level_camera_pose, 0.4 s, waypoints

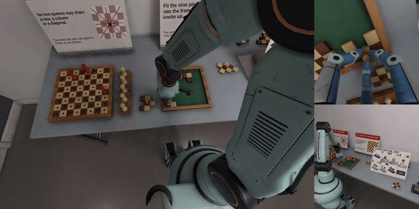R 49 592 262, 3 100 -4, -78 0 -62, 12, tips 0 -17 147, 11 7 147, -11 6 146. Base. Head -5 69. Camera 627, 0 93 36, 100 0 0
R512648316503600496422500438012t500500500i500500500m500500500 B500500500 E500500

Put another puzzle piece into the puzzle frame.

R512648316503600496422500438039t500490500i513506499m487507500
